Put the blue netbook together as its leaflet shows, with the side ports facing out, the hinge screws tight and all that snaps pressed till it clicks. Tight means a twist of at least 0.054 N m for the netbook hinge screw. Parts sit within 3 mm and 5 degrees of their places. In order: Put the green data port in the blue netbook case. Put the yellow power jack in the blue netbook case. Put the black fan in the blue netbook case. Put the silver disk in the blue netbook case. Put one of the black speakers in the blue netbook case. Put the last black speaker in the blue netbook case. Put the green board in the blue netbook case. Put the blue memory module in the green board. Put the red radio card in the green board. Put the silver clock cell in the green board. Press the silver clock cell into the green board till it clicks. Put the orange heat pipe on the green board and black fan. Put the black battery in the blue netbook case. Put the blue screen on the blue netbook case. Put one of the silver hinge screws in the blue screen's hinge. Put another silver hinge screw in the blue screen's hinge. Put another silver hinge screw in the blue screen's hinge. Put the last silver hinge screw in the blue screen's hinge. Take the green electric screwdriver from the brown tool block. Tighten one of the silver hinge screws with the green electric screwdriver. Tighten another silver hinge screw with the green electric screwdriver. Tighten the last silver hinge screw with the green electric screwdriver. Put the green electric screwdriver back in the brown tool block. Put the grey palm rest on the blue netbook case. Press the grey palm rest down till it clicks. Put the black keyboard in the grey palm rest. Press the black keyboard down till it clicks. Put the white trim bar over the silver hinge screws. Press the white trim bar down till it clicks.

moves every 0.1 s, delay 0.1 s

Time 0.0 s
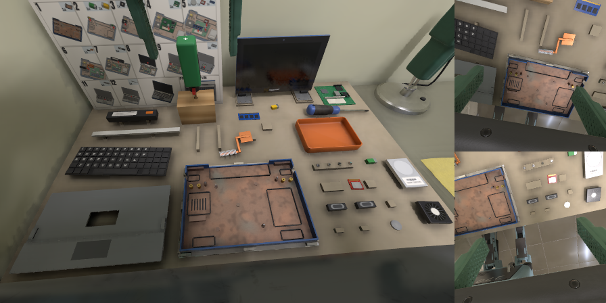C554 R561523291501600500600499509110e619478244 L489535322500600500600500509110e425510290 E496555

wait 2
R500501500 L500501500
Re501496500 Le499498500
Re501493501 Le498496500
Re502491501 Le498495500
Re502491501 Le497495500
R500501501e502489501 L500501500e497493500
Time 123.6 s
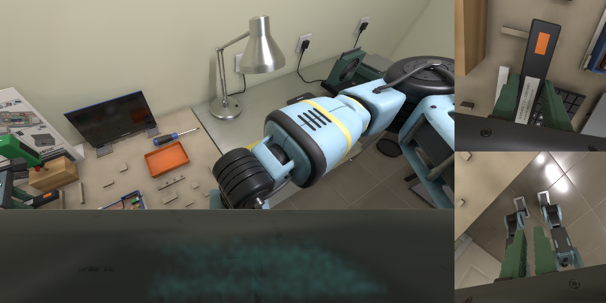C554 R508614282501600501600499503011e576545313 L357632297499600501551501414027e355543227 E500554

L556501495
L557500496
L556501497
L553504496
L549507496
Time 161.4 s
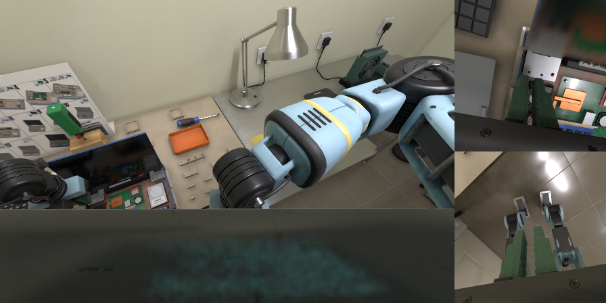C554 R508614282501600501600499503011e576546313 L391638301493598516590499543007e356547236 E500554

hold
hold
L500499500
hold
L500502501
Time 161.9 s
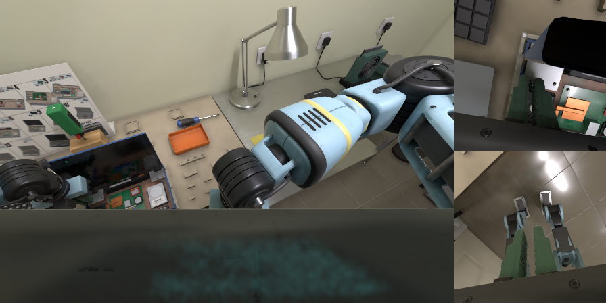C554 R508614282501600501600499503011e576545313 L390640302493598516590499543007e356547238 E500554

L499504501
L499504500
L500503500
L500502500
L500501500
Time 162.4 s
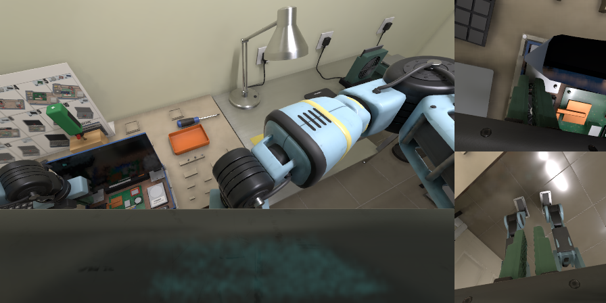C554 R508614282501600501600499503011e576545313 L390641303493598516590499543007e356547239 E500554

hold
hold
L500500500500500500514
L500500500500500500504
hold
hold
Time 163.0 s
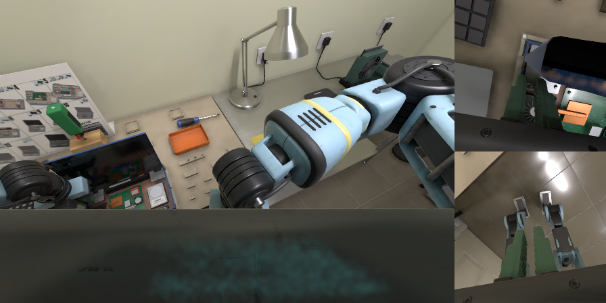C554 R508614282501600501600499503011e576545313 L390641303493598516590499543011e356547239 E500554

L501497499
L502491497
L507486497
L516483500
L529485507
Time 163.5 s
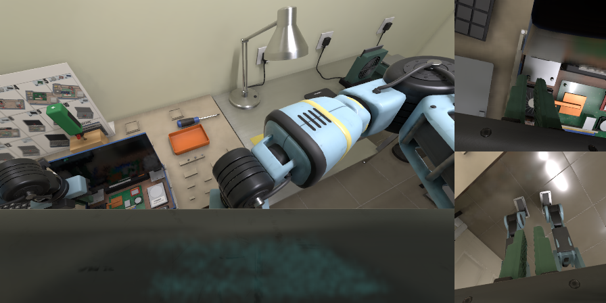C554 R508614282501600501600499503011e576545313 L392637302493598516590499543011e356547237 E500554

L541491517
L548497523e513501555
L550500525e518501559
L550499525e523502558
L550500523e526504554
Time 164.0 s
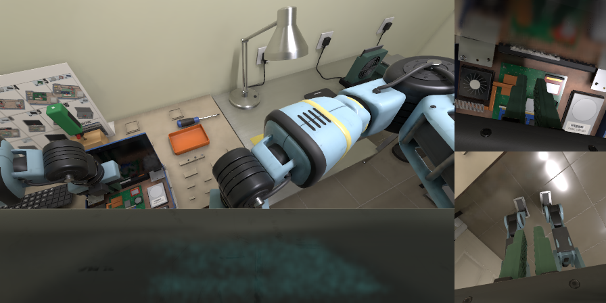C554 R508614282501600501600499503011e576545313 L415634312493598516590500543011e361547258 E500554

L551499524e531504552
L550500524e534505548
L549500524e537505544
L549500526e539505540
L547499529e541504536
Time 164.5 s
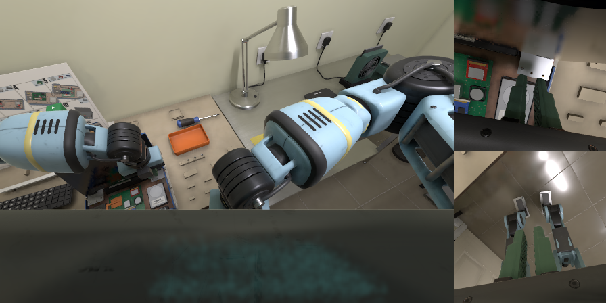C554 R508614281501600501600499503011e576545313 L442634324493599515590500543011e378550285 E500554

L544500533
L537503536
L530505538
L520508532
L511512519
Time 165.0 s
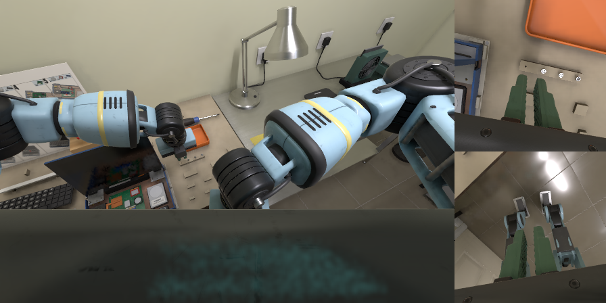C554 R508614282501600501600499503011e576545313 L462635343493599515590500543011e399553302 E500554

L504512508
hold
hold
hold
hold
L500508499500501500505
